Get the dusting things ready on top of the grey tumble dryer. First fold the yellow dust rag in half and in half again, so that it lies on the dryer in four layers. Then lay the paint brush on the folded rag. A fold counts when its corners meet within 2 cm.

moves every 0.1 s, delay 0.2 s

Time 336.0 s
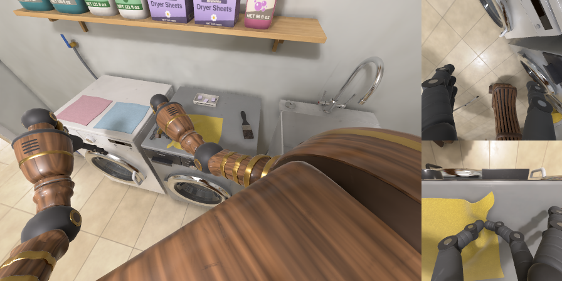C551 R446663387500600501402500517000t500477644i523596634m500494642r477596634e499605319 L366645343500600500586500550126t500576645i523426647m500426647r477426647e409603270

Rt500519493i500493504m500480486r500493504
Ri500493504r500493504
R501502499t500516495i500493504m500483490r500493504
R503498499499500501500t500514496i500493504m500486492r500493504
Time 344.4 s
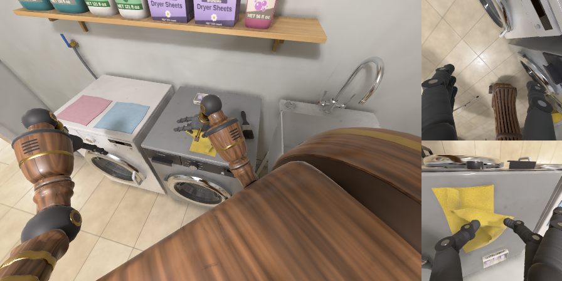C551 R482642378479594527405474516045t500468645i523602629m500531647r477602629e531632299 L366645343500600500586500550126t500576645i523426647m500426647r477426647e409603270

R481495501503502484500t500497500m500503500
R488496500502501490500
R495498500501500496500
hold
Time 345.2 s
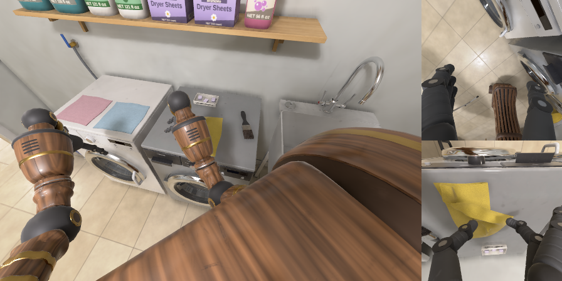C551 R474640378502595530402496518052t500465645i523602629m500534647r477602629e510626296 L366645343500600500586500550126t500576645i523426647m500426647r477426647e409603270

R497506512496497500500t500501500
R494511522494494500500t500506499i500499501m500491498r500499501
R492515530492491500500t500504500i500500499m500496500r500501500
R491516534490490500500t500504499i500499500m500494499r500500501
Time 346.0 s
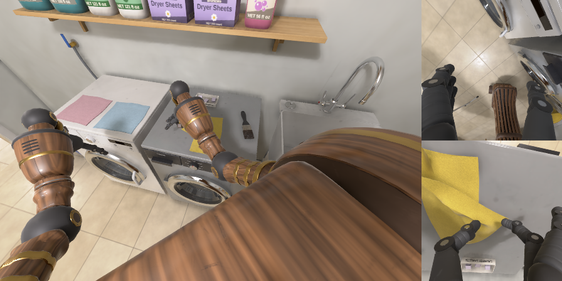C551 R468650398500600509400500499031t500473644i523600631m500521645r477601631e512612321 L366645343500600500586500550126t500576645i523426647m500426647r477426647e409603270

R494514521495494501500t500504500i500499501m500494499r500500499
R496514514497496501500t500499501i500501499m500505502r500502498
R498514506r500503497
R499513501
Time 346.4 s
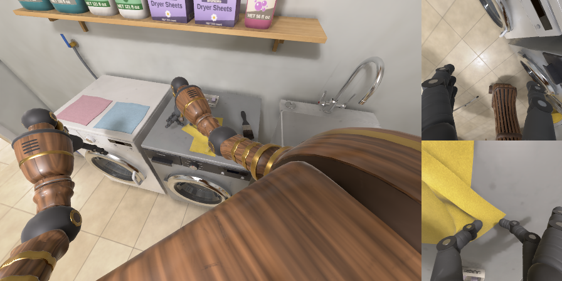C551 R465657407499600500400499491028t500474644i523601631m500520645r477599632e510597333 L366645343500600500586500550126t500576645i523426647m500426647r477426647e409603270

R500512500500500500500
R500510500m500501500
R500507500
R500504500
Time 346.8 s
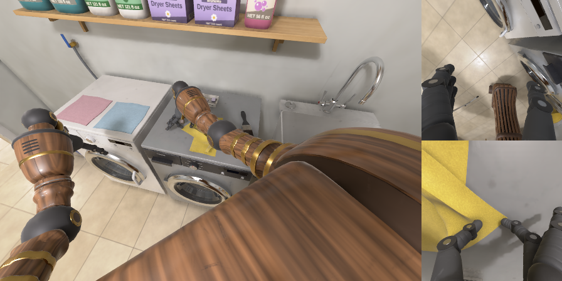C551 R465662408499600500400499490033t500473645i523603629m500525647r477600632e509595334 L366645343500600500586500550126t500576645i523426647m500426647r477426647e409603270

hold
hold
Rm500501500
hold
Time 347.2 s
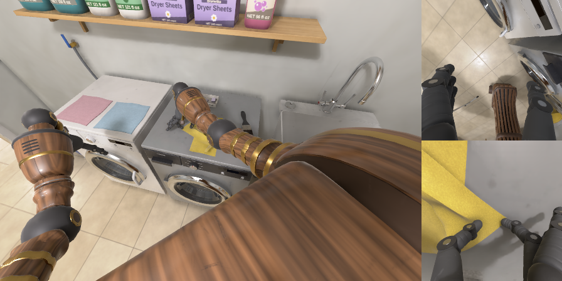C551 R465663408499600500400499490033t500473645i523603629m500525647r477600632e509595335 L366645343500600500586500550126t500576645i523426647m500426647r477426647e409603270

Rm500499500r500503497
Rt500504500m500496500
hold
Rt500504500m500495500
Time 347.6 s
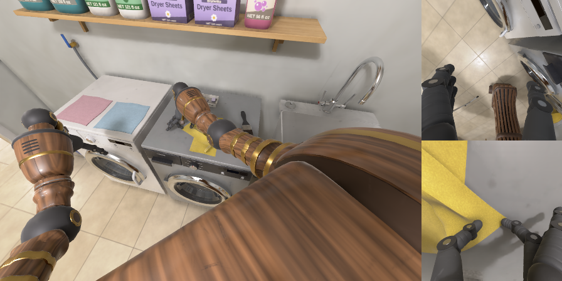C551 R465663408499600500400499491032t500474645i523603629m500524646r477600632e509595335 L366645343500600500586500550126t500576645i523426647m500426647r477426647e409603270

Rt500504500m500496500
Rt500504500m500496500
Rt500504500m500496500
Rt500504500m500496500
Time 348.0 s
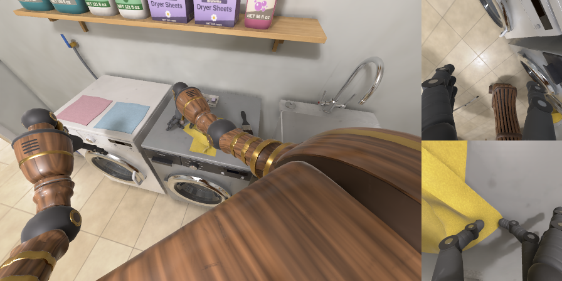C551 R465663408499600500400499490023t500478644i523603629m500519646r477599632e509595334 L366645343500600500586500550126t500576645i523426647m500426647r477426647e409603270

Rm500496500
Rt500503501m500496501
Rt500503501m500496501
Rt500504500m500496500
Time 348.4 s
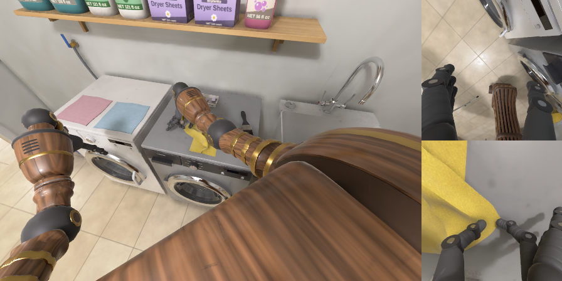C551 R465663408499600500400499490015t500482644i523603629m500515646r477599632e509595334 L366645343500600500586500550126t500576645i523426647m500426647r477426647e409603270

Rt500504500m500495500
Rt500505500m500495500
Rm500495500
Rt500504500m500495500
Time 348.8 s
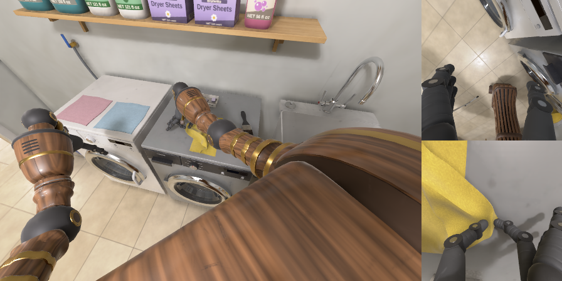C551 R465663408499600500400499490007t500485645i523603629m500510647r477599632e509595334 L366645343500600500586500550126t500576645i523426647m500426647r477426647e409603270

Rt500504500m500495500
Rt500504500m500495500
Rt500501500m500499500
Rt500509496i500497502m500486493r500502498
Rt500517492i500494505m500475486r500499501
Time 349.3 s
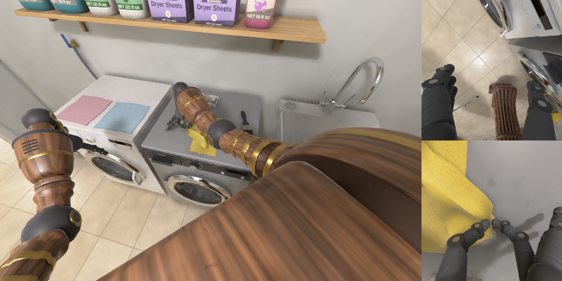C551 R465663408499600500400499490001t500488645i523602630m500506647r477599632e509595335 L366645343500600500586500550126t500576645i523426647m500426647r477426647e409603270

Rt500522488i500494505m500468479r500496504
Rt500522489i500494505r500494505
Ri500494505m500468480r500494505
Ri500493505r500494504
Ri500493504
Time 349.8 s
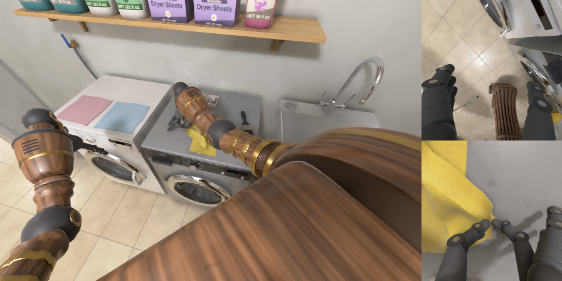C551 R465663408499600500400499490000t500488645i523595636m500506647r477594637e509595335 L366645343500600500586500550126t500576645i523426647m500426647r477426647e409603270

Ri500493504
Ri500493504
R502502500500500501500t500519491i500493504m500472483r500503498
R504499500500499502500t500517492i500493504m500474486
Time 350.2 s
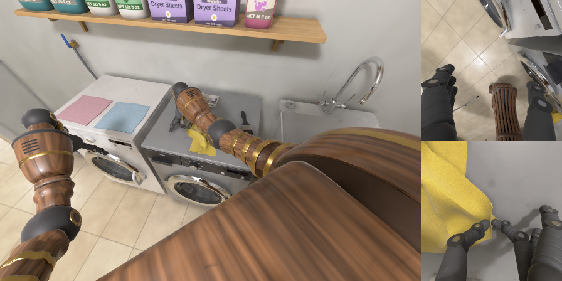C551 R465663408499600500400499490000t500488645i523586641m500506647r477585643e509595335 L366645343500600500586500550126t500576645i523426647m500426647r477426647e409603270

R510493502501499504500t500515493i500494503m500476487
R516486505501498507500t500515494m500478489
R522482506502497510500t500514494m500479489
R527481507503496513500t500513494i500498500
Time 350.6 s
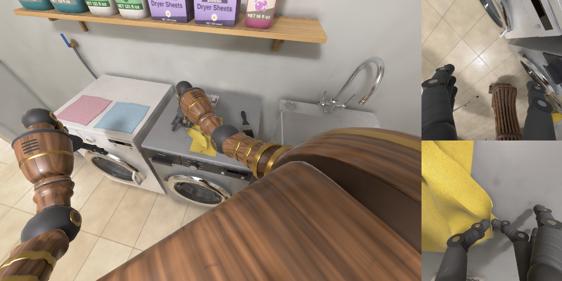C551 R468661409494600501401494489000t500488645i523580644m500506647r477585643e512599333 L366645343500600500586500550126t500576645i523426647m500426647r477426647e409603270

R529483507503495515500m500480490
R530484508503495516500
R529487508503496516500t500512495m500481491
R527489508504496515500
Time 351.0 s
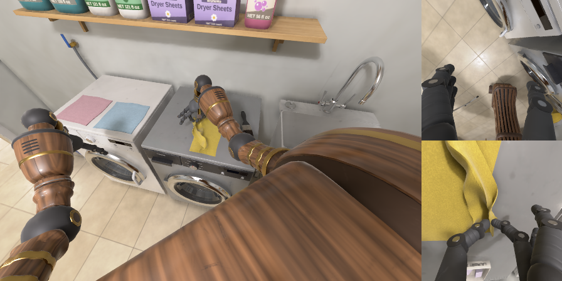C551 R479653412474596505405475482001t500488645i523577645m500506647r477585642e527608332 L366645343500600500586500550126t500576645i523426647m500426647r477426647e409602270

R522492506503496512500
R515494504502497508500
R508497503501499505500
hold
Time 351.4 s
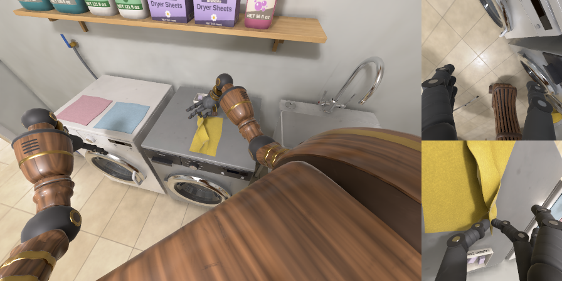C551 R490648415455589507413458475001t500488645i523577645m500506647r477585642e545612332 L366645343500600500586500550126t500576645i523426647m500426647r477426647e408603270

hold
hold
hold
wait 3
R500499499
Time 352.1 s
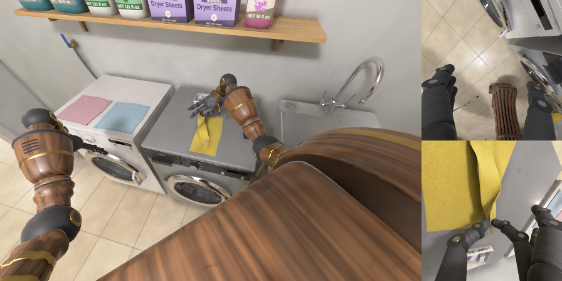C551 R491648416452587508414455474001t500488645i523577645m500506647r477585642e548612332 L366645343500600500586500550126t500576645i523426647m500426647r477426647e409603270

hold
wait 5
R505501501500499503500
R510501503501498506500
R518502505502497509500
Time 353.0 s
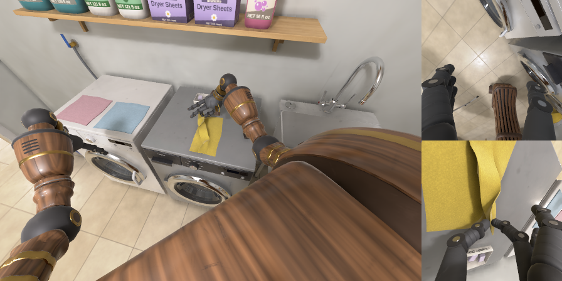C551 R492648416450587507415454474001t500488645i523577645m500506647r477586642e550612332 L366645343500600500586500550126t500576645i523426647m500426647r477426647e409603270

R524504506503496513500
R527506507504495515500
R528508508504495515500
R527510508503496513500
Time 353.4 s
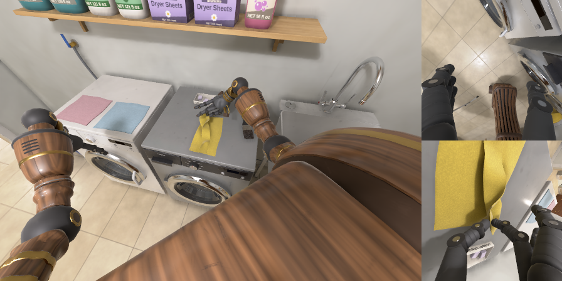C551 R501650418436576507426441467001t500488645i523577645m500506647r477586642e561611331 L366645343500600500586500550126t500576645i523426647m500426647r477426647e409603270

R524513507503497511500
R520514506502498509500
R517513505501499506500
R511510503m500481490
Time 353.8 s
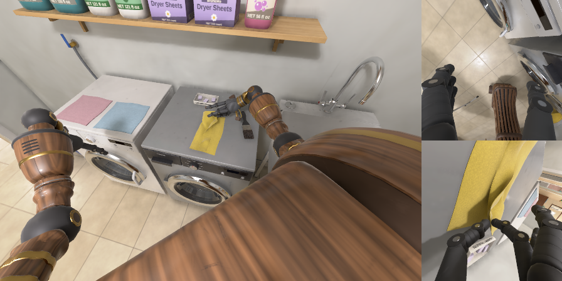C551 R512655422423563507440430461001t500488645i523577645m500507648r477586642e566607333 L366645343500600500586500550126t500576645i523426647m500426647r477426647e409603270

R506507501
R502503501
hold
hold
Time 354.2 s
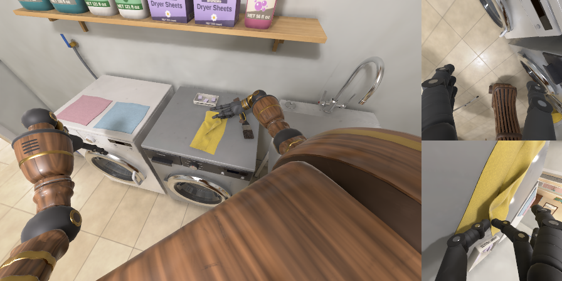C551 R515658423421561507441429460001t500488645i523577645m500507648r477586642e566606335 L366645343500600500586500550126t500576645i523426647m500426647r477426647e409603270

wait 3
Rr500504498
R500499500t500510496i500504499m500484492r500504497
R500498500t500507498i500510495m500491495r500508495
R501497499t500498500i500517491m500504499r500512490
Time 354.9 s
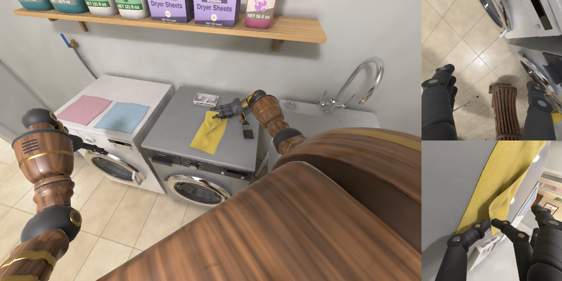C551 R515658423421562507441429460001t500488645i523577645m500507648r477587641e566606335 L366645343500600500586500550126t500576645i523426647m500426647r477426647e409603270

R502497499i500518488m500504499r500513490
R503495499t500492500i500516489m500510499
R506491499t500495500i500510492m500506500
R509488499t500493500m500508500
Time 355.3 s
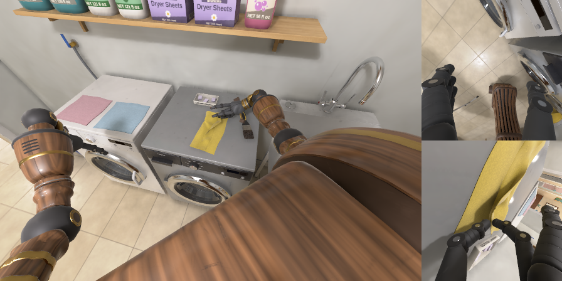C551 R515657423421562507441429460004t500488645i523595635m500510646r477600631e567606334 L366645343500600500586500550126t500576645i523426647m500426647r477426647e409603270

R510486499t500497500m500502500
R509483499t500493500i500502498m500507500
R507479499t500497500m500502500
R503478497500501499500t500493500m500507500
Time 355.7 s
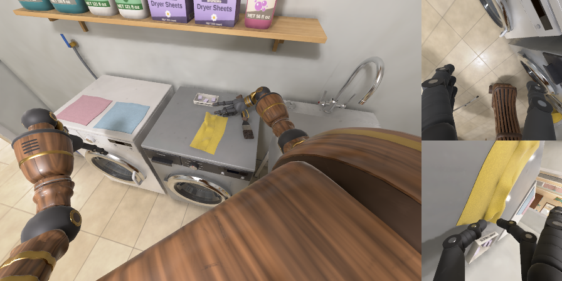C551 R519652422422562507441429460018t500481645i523600631m500517646r477603629e572605333 L366645343500600500586500550126t500576645i523426647m500426647r477426647e409603270

R497479494500503497500t500498500m500502500
R491483489499506494500t500494500m500506500
R486490483498509491500t500499500m500501500
R482495480497512489500t500495500m500505500
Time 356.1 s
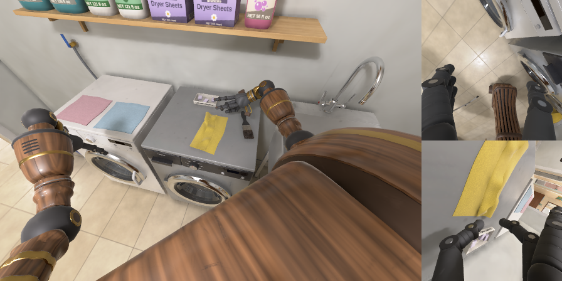C551 R519643421424565510437432463028t500476645i523601631m500522646r477603629e578607329 L366645343500600500586500550126t500576645i523426647m500426647r477426647e409602270

R480497479497513489500t500499500m500501500
R480499478498513489500t500495500m500504500
R480499479498513488500t500499500m500501500
R480498479497513488500t500496500m500504500
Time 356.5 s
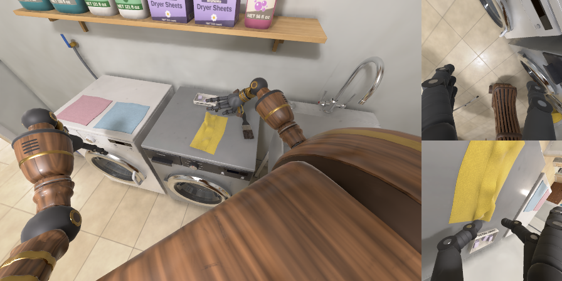C551 R511641412439577520421443478035t500473645i523601631m500526647r477603629e579613322 L366645343500600500586500550126t500576645i523426647m500426647r477426647e409603270

R481499479497513488500t500499500m500501500
R481499479497513487500t500496500m500504500
R480499480497513487500t500499500m500501500
R480499480498513488500t500496500m500504500
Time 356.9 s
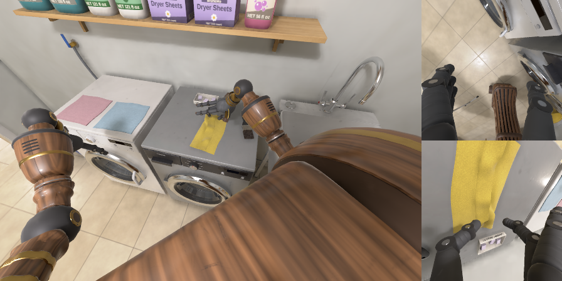C551 R503641403459587527409458498040t500470645i523601630m500528647r477603629e566622318 L366645343500600500586500550126t500576645i523426647m500426647r477426647e409603270

R480499479498513488500t500499500m500501500
R481499480497513487500t500496500m500504500
R481499481497512488500t500499500m500501500
R484499484498510490500t500497500m500503500
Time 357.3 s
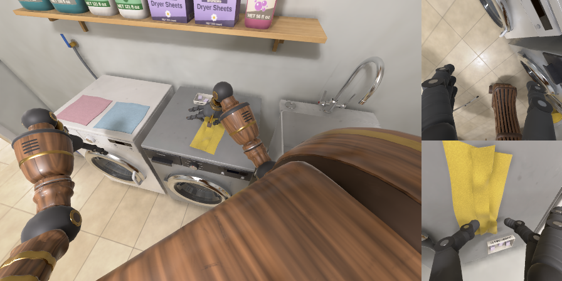C551 R495641394482594530405476519046t500468645i523601630m500531647r477603629e542627312 L366645343500600500586500550126t500576645i523426647m500426647r477426647e409603270

R489499489499507493500
R495499494499503496500
R499500498t500498500
hold
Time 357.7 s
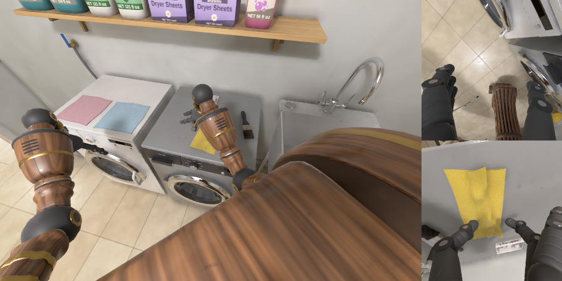C551 R489640388498596528406489532050t500465645i523601630m500534647r477603629e528628308 L366645343500600500586500550126t500576645i523426647m500426647r477426647e409603270

Rt500499500
hold
R501502503499500499500
R503505508497501498500
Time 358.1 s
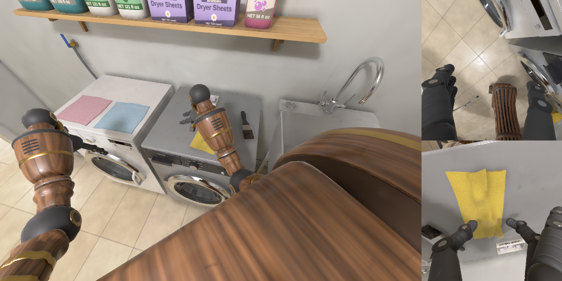C551 R489640388499596528406490532052t500464645i523601630m500534647r477603629e528627308 L366645343500600500586500550126t500576645i523426647m500426647r477426647e409603270

R505509516494501496500
R507514524492500494500t500501500i500501499m500499500
R508517530490500492500i500502498
R509518532489500492500
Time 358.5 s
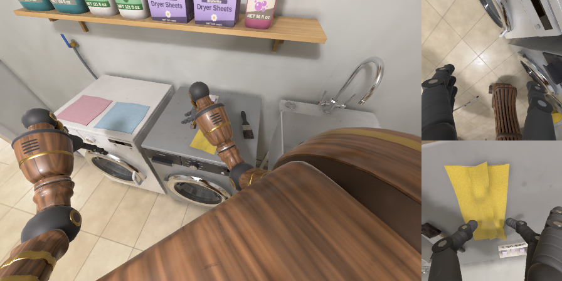C551 R491645394505598519406499533052t500464645i523601630m500534647r477603629e527623315 L366645343500600500586500550126t500576645i523426647m500426647r477426647e409603270

R509517528490500493500
R508517523492500494500
R506516516495500496500
R504514507498500498500
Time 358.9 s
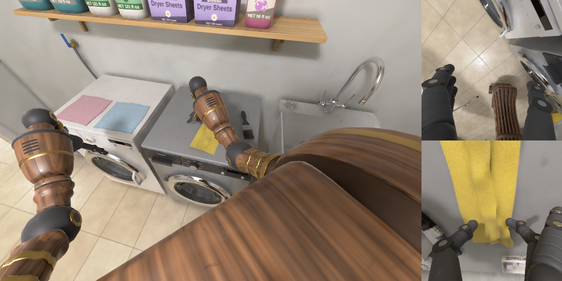C551 R495653407517598503407515532051t500465645i523601631m500533647r477603629e524610329 L366645343500600500586500550126t500576645i523426647m500426647r477426647e409603270

R502513502
R502511500
R504509498500500500500t500503500i500501499m500496500
R505505498t500506499i500499500m500491498r500498502
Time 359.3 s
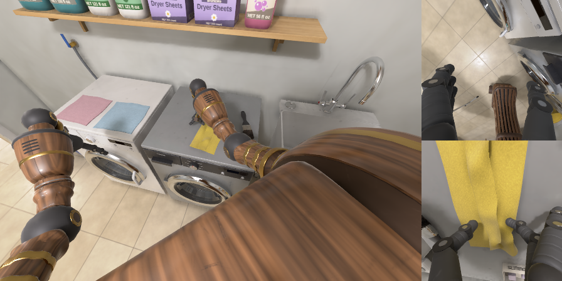C551 R497659409519598501407518532050t500465645i523601631m500533647r477603629e523608331 L366645343500600500586500550126t500576645i523426647m500426647r477426647e409603270

R506502498t500502500i500502498m500497500r500500499
R507500497i500504496m500501500
R506500497i500504496m500503501
R504499499i500504496r500502498
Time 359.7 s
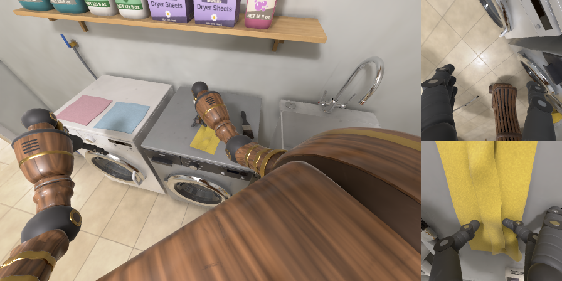C551 R499661408519598501407518532043t500468645i523599632m500529646r477600631e525610330 L366645343500600500586500550126t500576645i523426647m500426647r477426647e409603270

R503499499r500502498
Ri500504496
hold
R500500500r500502498
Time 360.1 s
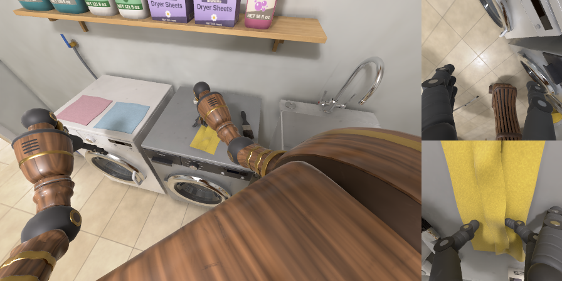C551 R501661407519598501407518532045t500468645i523599633m500530647r477598634e526611329 L366645343500600500586500550126t500576645i523426647m500426647r477426647e409603270

Rr500505496
Rt500501500i500502498m500499500
R501499499
R503499498t500502500i500504496m500497500
R505499498t500506499i500504497m500492498r500500499
R505498498t500501500i500505495m500499500r500501499
